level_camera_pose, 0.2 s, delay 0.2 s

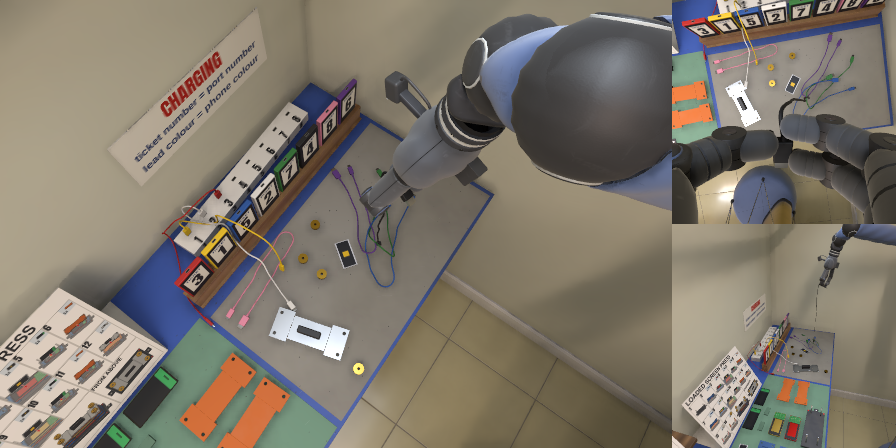R 88 520 254, -19 97 12, 75 6 66, 4, tips 0 -16 159, 15 7 161, -15 15 160. Base. Camera 1880, 1 94 35, 100 -1 0
R522630314481597512575506566004t500500500i500500500m500500500 B500500500

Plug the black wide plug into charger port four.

R520629327479597515565502576000t500507496i500493495m500494497
